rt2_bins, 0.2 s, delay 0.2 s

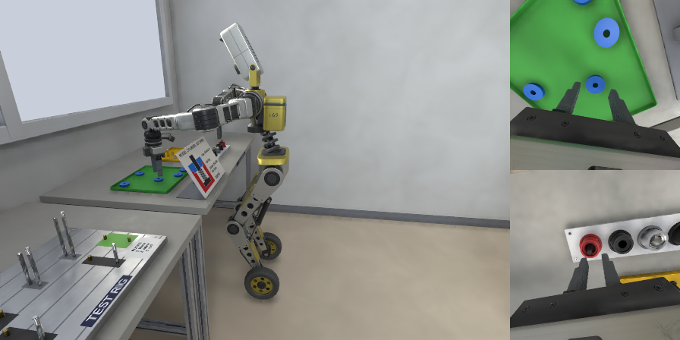R 287 -167 83, 0 0 -100, -9 100 0, 26. L 415 400 49, 0 0 -100, -70 71 0, 52. Base. Camera -151 1414 449, 12 -93 -34, -99 -13 0

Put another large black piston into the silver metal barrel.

0 152 147 130 129 128 131 196 128 128 128 128 128 128 134 128 128 128
